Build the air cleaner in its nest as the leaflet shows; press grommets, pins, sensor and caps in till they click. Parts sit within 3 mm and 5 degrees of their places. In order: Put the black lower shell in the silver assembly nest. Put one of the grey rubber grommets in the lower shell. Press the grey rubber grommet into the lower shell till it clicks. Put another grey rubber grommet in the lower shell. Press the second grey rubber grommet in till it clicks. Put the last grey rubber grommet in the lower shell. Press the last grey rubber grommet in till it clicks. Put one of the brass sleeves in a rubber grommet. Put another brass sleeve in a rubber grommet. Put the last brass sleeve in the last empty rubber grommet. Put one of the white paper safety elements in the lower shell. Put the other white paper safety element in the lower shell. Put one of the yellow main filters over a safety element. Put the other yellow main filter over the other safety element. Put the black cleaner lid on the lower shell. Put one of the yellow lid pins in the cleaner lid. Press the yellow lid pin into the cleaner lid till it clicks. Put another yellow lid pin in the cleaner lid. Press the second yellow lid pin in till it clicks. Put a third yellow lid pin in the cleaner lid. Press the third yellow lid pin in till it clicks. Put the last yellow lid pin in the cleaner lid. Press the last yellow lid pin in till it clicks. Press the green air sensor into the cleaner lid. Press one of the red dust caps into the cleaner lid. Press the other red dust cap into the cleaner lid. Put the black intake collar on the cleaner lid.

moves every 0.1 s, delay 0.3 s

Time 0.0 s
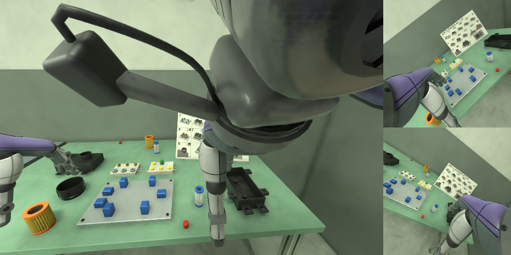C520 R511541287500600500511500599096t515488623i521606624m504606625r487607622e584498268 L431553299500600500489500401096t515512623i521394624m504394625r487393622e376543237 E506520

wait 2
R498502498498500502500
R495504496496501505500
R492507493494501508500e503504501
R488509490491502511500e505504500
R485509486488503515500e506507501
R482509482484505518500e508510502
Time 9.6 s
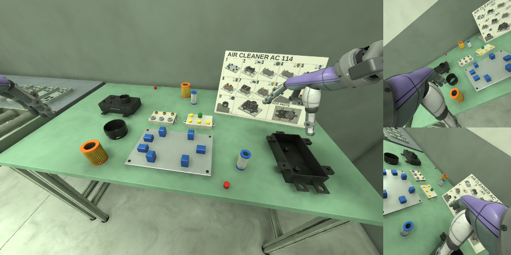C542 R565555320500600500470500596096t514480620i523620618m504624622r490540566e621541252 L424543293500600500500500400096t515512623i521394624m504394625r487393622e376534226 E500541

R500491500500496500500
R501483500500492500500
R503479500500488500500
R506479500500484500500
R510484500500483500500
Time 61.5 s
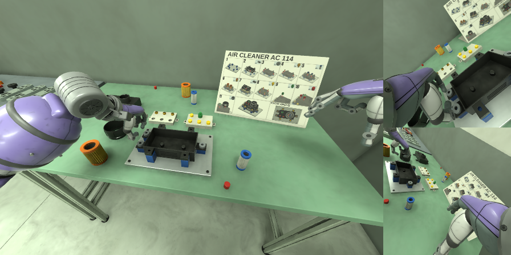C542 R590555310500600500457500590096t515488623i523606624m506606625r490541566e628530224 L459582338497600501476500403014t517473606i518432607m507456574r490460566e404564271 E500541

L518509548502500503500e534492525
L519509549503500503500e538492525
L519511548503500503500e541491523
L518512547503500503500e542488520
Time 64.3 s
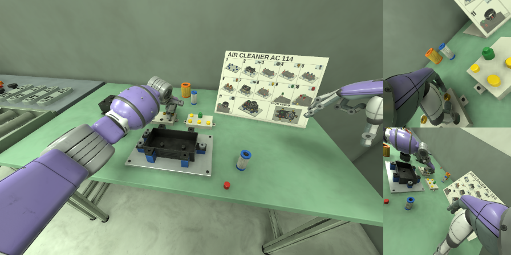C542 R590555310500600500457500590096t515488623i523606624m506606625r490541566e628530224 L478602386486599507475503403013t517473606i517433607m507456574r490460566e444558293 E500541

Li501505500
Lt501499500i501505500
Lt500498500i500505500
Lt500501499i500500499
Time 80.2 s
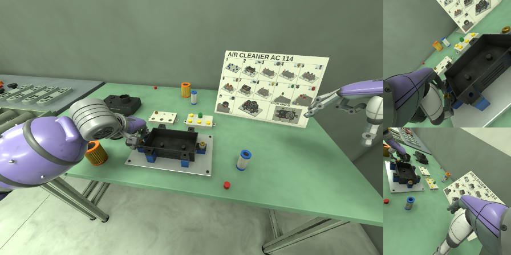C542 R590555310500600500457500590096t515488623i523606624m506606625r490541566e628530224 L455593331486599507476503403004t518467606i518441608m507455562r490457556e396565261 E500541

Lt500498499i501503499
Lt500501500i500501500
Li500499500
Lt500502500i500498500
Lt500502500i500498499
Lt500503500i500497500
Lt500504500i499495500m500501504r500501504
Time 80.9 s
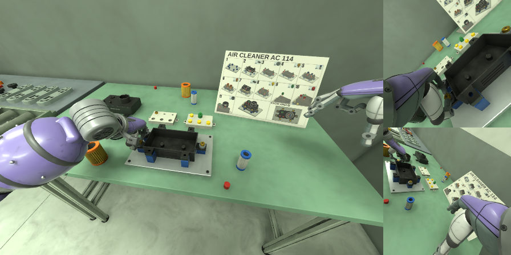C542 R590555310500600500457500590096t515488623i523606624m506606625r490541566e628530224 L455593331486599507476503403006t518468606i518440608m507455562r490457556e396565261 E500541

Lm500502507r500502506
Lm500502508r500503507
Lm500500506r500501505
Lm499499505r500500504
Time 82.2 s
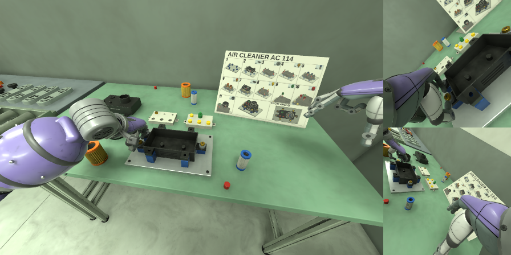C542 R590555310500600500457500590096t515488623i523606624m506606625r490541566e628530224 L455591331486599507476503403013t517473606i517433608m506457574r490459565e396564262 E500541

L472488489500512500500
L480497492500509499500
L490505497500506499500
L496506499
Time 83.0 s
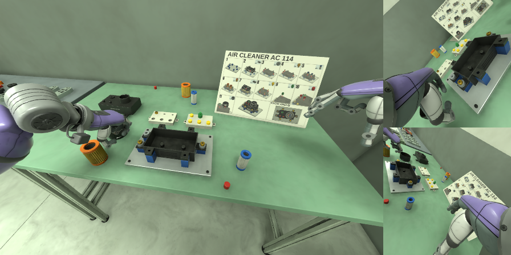C542 R590555310500600500457500590096t515488623i523606624m506606625r490541566e628530224 L442584326488599510455504411013t517473606i517433608m506457574r490459565e384554249 E500541

B500504495
B500507490
B499510486
B499513483
B500516480
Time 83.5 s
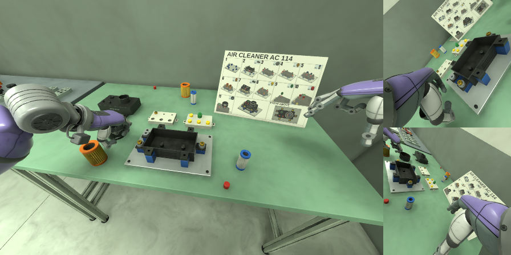C542 R590555310500600500457500590096t515488623i523606624m506606625r490541566e628530223 L442583326488599510455504411013t517473606i517433608m506457574r490459565e384554249 E500541

L499500500 B500519476
B500521472
B500524469
B500526467
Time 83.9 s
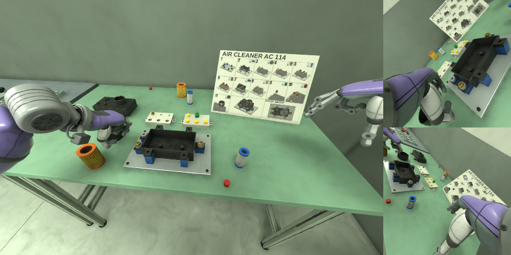C542 R590555310500600500457500590096t515488623i523606624m506606625r490541566e627530223 L442583326488599510455504411013t517473606i517433608m506457574r490459565e384554250 E500541

B500528463
L499501500500501500500 B500530461
B500531459
B501533457
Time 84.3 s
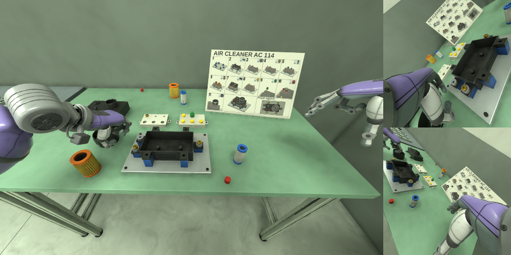C542 R590555310500600500457500590096t515488623i523606624m506606625r490541566e627530222 L442583326488599510455504411013t517473606i517433608m506457574r490459565e383554250 E500541

B501534455
L500500501 B501536452
B500537451
B500539449
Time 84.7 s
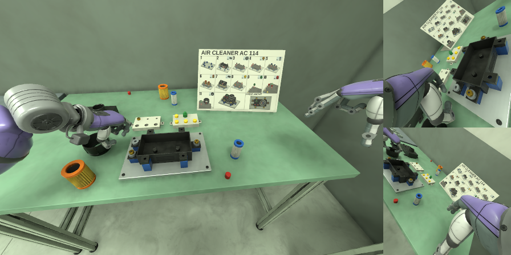C542 R590555310500600500457500590096t515488623i523606624m506606625r490541566e627530222 L442584326488599510454503411013t517473606i517433608m506457574r490459565e383554251 E500541

B501539449
B501540448
B501540447
B501540447
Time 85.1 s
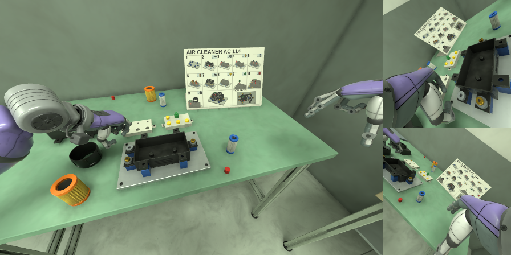C541 R590555310500600500457500590096t515488623i523606624m506606625r490541566e627530222 L442584326488599510454503411013t517473606i517433608m506457574r490459565e383554251 E500541

B501540448
B500539449
B500538450
B500537451
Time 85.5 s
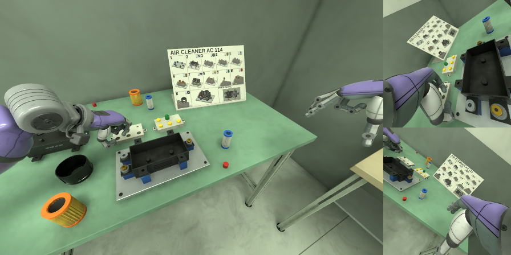C542 R590555310500600500457500590096t515488623i523606624m506606625r490541566e627530222 L442584326488599510454503411013t517473606i517433608m506457574r490459565e383554251 E500541

B501536452
B501535454
B500534456
B500533457
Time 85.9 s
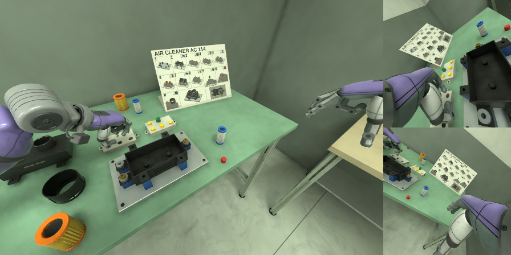C542 R590555310500600500457500590096t515488623i523606624m506606625r490541566e627530222 L442584326488599510454503411013t517473606i517433608m506457574r490459565e383554251 E500541

B500531460
B500528463
B500526466
B500523469
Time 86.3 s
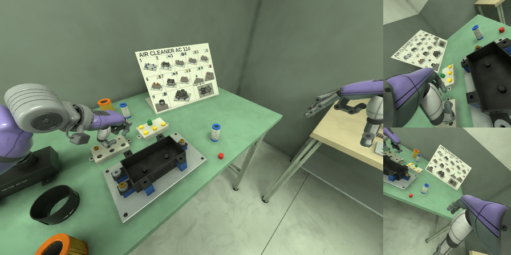C541 R590555310500600500457500590096t515488623i523606624m506606625r490541566e627530222 L442584326488599510454503411013t517473606i517433608m506457574r490459565e384554251 E500541

B500522471
B500519475
B500516479
B500514482
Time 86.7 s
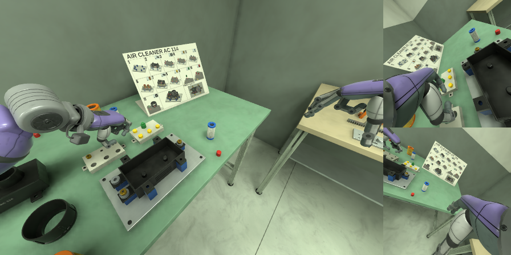C542 R590555310500600500457500590096t515488623i523606624m506606625r490541566e627530223 L442584326488599510454503411013t517473606i517433608m506457574r490459565e384554250 E500541

B500511485
B500508489
B500505493
hold
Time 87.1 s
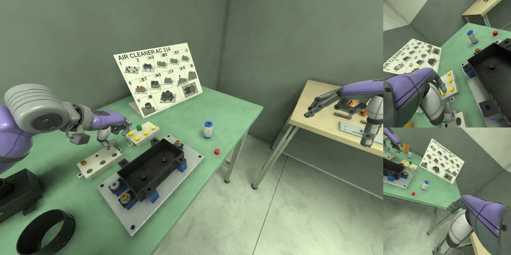C542 R590555310500600500457500590096t515488623i523606624m506606625r490541566e628530223 L442584326488599510454503411013t517473606i517433608m506457574r490459565e384554249 E500541

hold
hold
L499490499500503500500t500501500i500499500
L496480499500507500500
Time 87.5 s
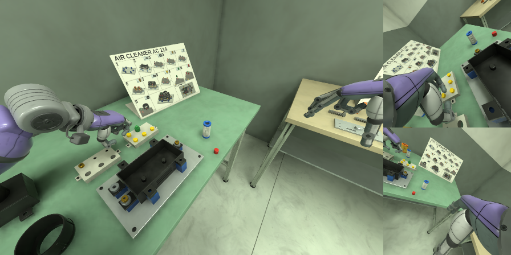C542 R590555310500600500457500590096t515488623i523606624m506606625r490541566e628530224 L442584326488599510454504411013t517473606i517433608m506457574r490459565e385554249 E500541

L490477496500512500500
L482482492500515500500
L472492488500516500500
L465503486499516500500
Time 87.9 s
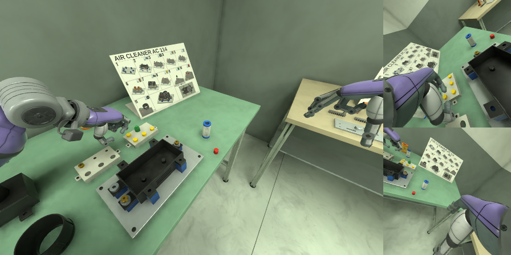C542 R590555310500600500457500590096t515488623i523606624m506606625r490541566e628530224 L441578326489599511448504415014t517474606i517433608m506457574r490459565e383551247 E500541

L462510485499516500500
L462514485500516500500
L463520485500517500500
L467525487500517500500
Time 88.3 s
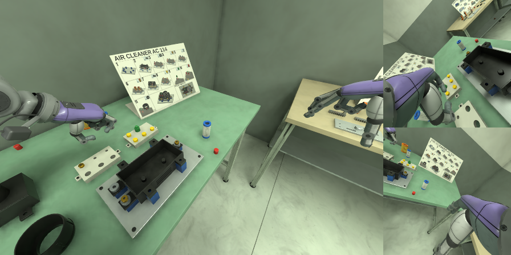C542 R590555310500600500457500590096t515488623i523606624m506606625r490541566e628530224 L428576320492599513429503430014t517474606i517432608m506457574r490459565e377540234 E500541

L476531491500516500500
L483535493500515500500
L492530496500511500500
L497521499500507501500
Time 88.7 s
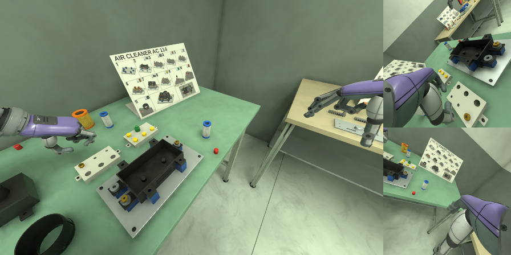C542 R590555310500600500457500590096t515488623i523606624m506606625r490541566e628530224 L413585315495599515414503449014t517474606i517432608m506457574r490459565e376533227 E500541

L500512499500504501500
hold
L500500500
hold
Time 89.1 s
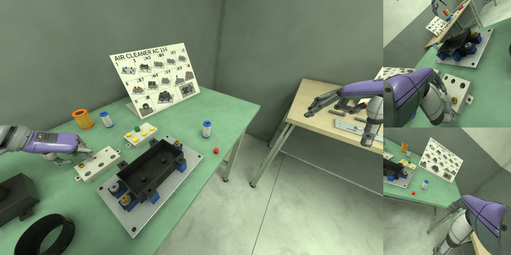C542 R590555310500600500457500590096t515488623i523606624m506606625r490541566e628530224 L410597313497599515407503462014t517474606i517432608m506457574r490459565e376537229 E500541

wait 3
L499505499499500500500
L498511499
L499512499
L500510499
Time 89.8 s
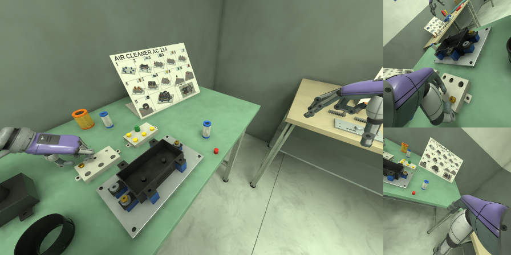C542 R590555310500600500457500590096t515488623i523606624m506606625r490541566e628530224 L410597313497599515407503463014t517474606i517432608m506457574r490459565e376538229 E500541

L500506500
hold
hold
Lt500497500i500503500
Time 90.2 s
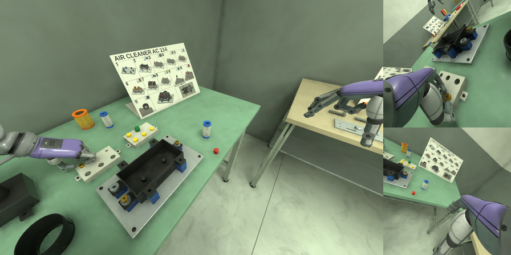C542 R590555310500600500457500590096t515488623i523606624m506606625r490541566e628530224 L410602313497599515407503463014t517474606i517433608m506457574r490459565e376539229 E500541

Lt500495500i500505500
L500501500
Li501505500
Li501504500
Lt500498500i500504500
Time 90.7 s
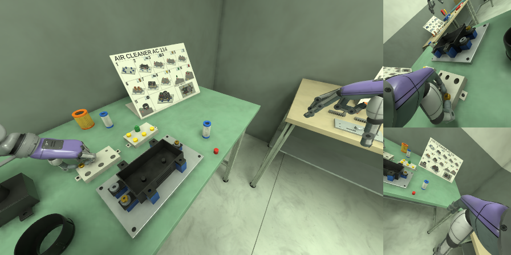C542 R590555310500600500457500590096t515488623i523606624m506606625r490541566e628530224 L410602313497599515407503463008t517470606i518437607m507457574r490459565e376539229 E500541

Lt501497500i500499500
Lt501499500i499500500
Lt500499499i500502499
Lt500498498i501506498m500500497r500500497
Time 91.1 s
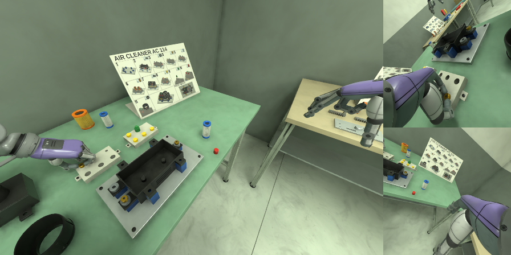C542 R590555310500600500457500590096t515488623i523606624m506606625r490541566e628530224 L410602313497599515407503463005t517468606i518439608m507457574r490459565e376539229 E500541

L500499500t500497498
L500491500m500500497r500500497
L500480500500501499500t500498500i500502500m500500497r500500497
L501472499500504499500t500499500m500500497
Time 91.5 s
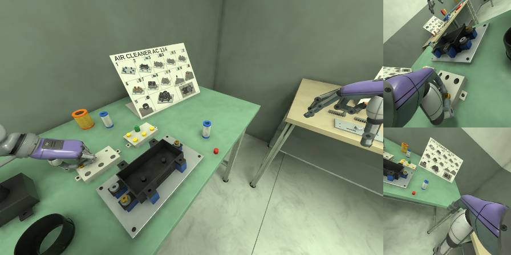C542 R590555310500600500457500590096t515488623i523606624m506606625r490541566e628530224 L410602313497599514407503463004t517467606i518441607m507457572r490459563e376539229 E500541

L504468498500508500500m500500497r500499498
L513467493500513500500
L524470487500516500500
L533480482500517500500
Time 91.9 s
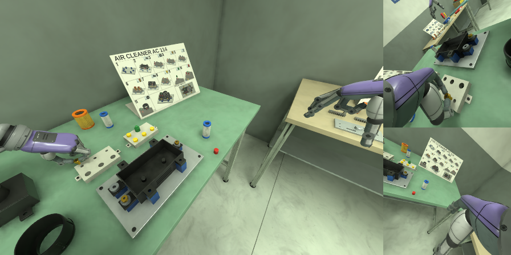C542 R590555310500600500457500590096t515488623i523606624m506606625r490541566e628530224 L411591313498599515405503468004t517467606i518440608m507456568r490459560e376537229 E500541

L539488478500518500500t500498499i501503499
L542494477500518500500i501504498m500499499r500500499
L542496477500518500500t500497498m500499498r500499498
L542496477499518499500t500496498i500505498m500500497e504512515
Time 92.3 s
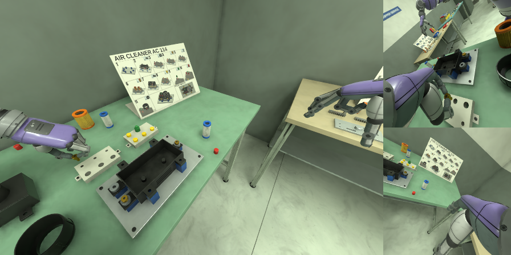C542 R590555310500600500457500590096t515488623i523606624m506606625r490541566e628530224 L424582305502599515400503494004t517467606i518440608m507456567r490458560e376537230 E500541

L541498478499518499500t500497498i500504498m500500497r500499498e505515517
L535506481500517500500t500496498
L527516485500516500500t500497499m500499499r500500498
L517521491499513499500t500498499i501503498
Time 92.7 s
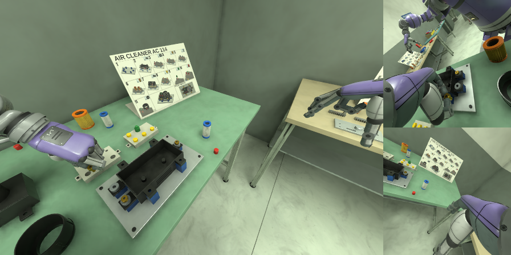C542 R590555310500600500457500590096t515488623i523606624m506606625r490541566e628530224 L442580295506599514402503521003t517467606i518441608m507456564r490457558e378543236 E500541

L506520497499508499500t500499500i500502499m500500501r500500501
L501513499500504500500m500501503r500501502
Lt500499499r500501503
Lm500500503
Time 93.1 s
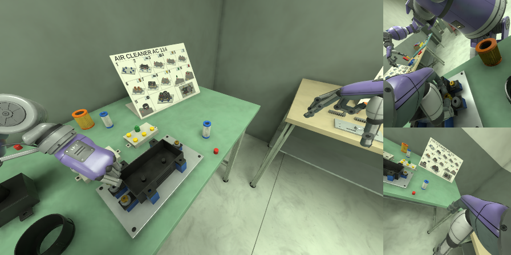C542 R590555310500600500457500590096t515488623i523606624m506606625r490541566e628530224 L450588291509599512408503538004t517467606i518440607m507455563r490457556e381550241 E500541

hold
hold
hold
hold
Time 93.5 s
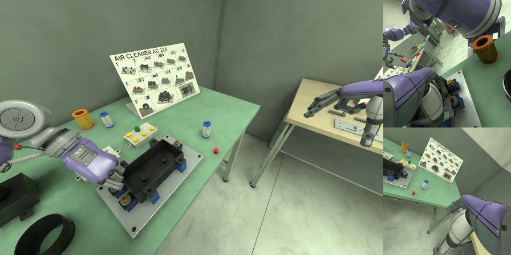C542 R590555310500600500457500590096t515488623i523606624m506606625r490541566e628530224 L450589291508599513408503540004t517467606i518440608m507456567r490458559e381551241 E500541

L500500501500500501500
L500501502
L500501502500500501500
hold
L501501500
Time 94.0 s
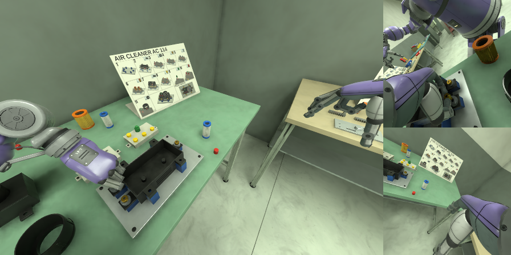C542 R590555310500600500457500590096t515488623i523606624m506606625r490541566e628530224 L450589291508599513408502539004t517467606i518440608m507456567r490458559e381551241 E500541

L501502500
L500503500
L500503500
L499502500
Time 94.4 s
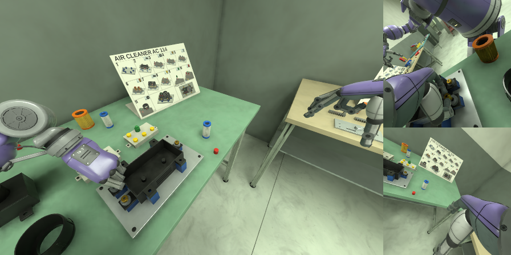C542 R590555310500600500457500590096t515488623i523606624m506606625r490541566e628530224 L450590291507599513408501539004t517467606i518440608m507456567r490458559e381551242 E500541

L499501500
L500501500
L502501499
L501501499
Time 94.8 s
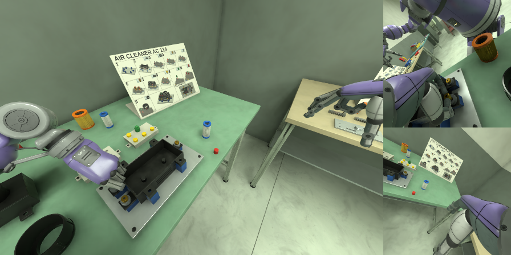C542 R590555310500600500457500590096t515488623i523606624m506606625r490541566e628530224 L450590291507599513408501539004t517467606i518440608m507456567r490458559e381551241 E500541

L500502500
hold
hold
hold
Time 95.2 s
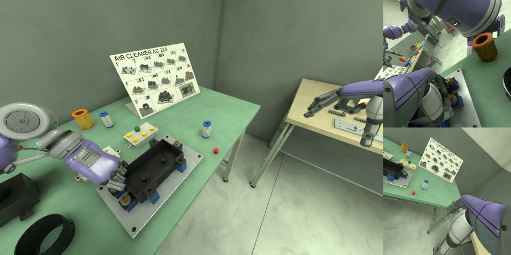C542 R590555310500600500457500590096t515488623i523606624m506606625r490541566e628530224 L450591291507599513408501539004t517467606i518440608m507456567r490458559e381552241 E500541

L499496500499500499500
L499493501498500497500
L499494501498500497500
L500497501498500497500
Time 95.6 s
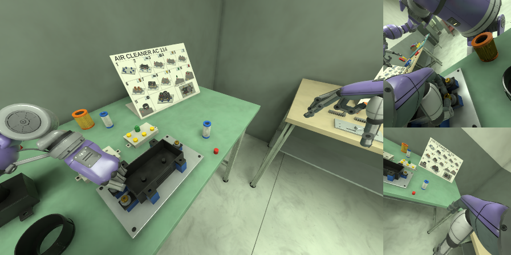C542 R590555310500600500457500590096t515488623i523606624m506606625r490541566e628530224 L450591291508599512408502540004t517467606i518440608m507456567r490458559e381552241 E500541

hold
hold
hold
hold
